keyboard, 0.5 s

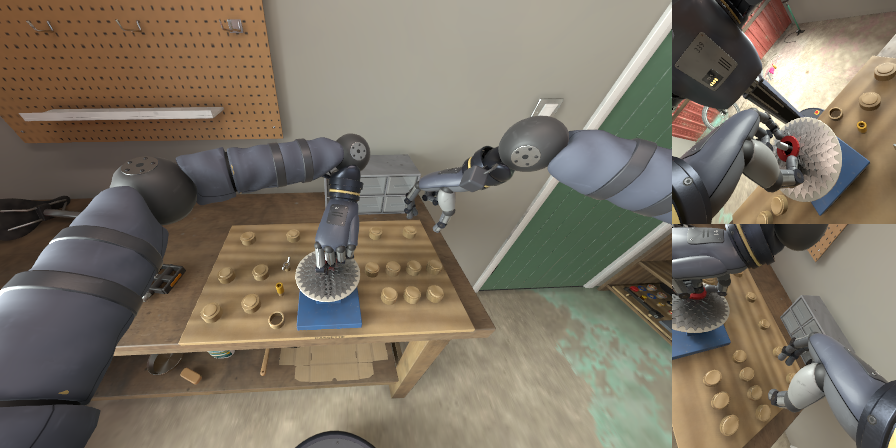R 195 318 381, 0 100 0, -62 0 79, 47, tips 15 15 124, 24 78 125, 7 78 125, -10 41 66, -21 39 59. L -14 374 308, 0 100 0, 26 0 97, 21, tips 24 -22 107, 17 -70 109, 6 -45 63, -10 -43 56, -22 -42 50. Base. Camera 544, 0 66 75, 100 0 0

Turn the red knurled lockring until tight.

R> x1 L> z9 thumb 1 18 5 index -4 -20 5 middle 0 1 3 ring 0 1 2 little 0 1 2
